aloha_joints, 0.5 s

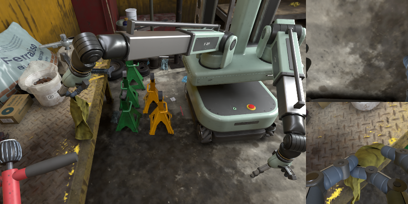R joints 51 107 275 -34 -91 167, 398 -815 622, -30 -53 -79, -76 64 -14, 9, tips 0 -7 144, 12 40 147, -12 -3 136. L joints -20 72 157 0 -72 110, 566 -18 196, 0 0 -100, 0 -100 0, 126, tips 0 75 145, 12 -74 147, -12 -74 147. Torso joints 106. Camera 916 -546 1024, -73 3 -68, 8 100 -4
[-0.349, 1.262, 0.157, -0.001, -1.262, 1.920, 1.00, 0.000, 0.075, 0.145, 0.012, -0.074, 0.147, -0.012, -0.074, 0.147, 0.886, 1.865, 0.275, -0.602, -1.591, 2.907, 0.07, 0.000, -0.007, 0.144, 0.012, 0.040, 0.147, -0.012, -0.003, 0.136, 0.106]

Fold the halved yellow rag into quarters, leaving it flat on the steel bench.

[-0.349, 1.262, 0.157, -0.001, -1.262, 1.920, 1.00, 0.000, 0.075, 0.145, 0.012, -0.074, 0.147, -0.012, -0.074, 0.147, 0.885, 1.826, 0.253, -0.594, -1.553, 2.908, 0.00, 0.000, 0.001, 0.140, 0.012, 0.041, 0.147, -0.012, -0.009, 0.133, 0.106]
